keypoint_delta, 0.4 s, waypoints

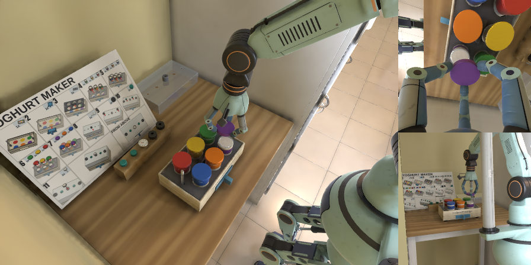R 100 539 462, -1 100 1, -65 -2 76, 50, tips 0 -32 146, 29 16 146, -29 16 146. Base. Camera 1527, 3 78 63, 100 -4 0

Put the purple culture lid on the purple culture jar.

R505527488490500508510502486t500509498i488492496m513494496 B500500500
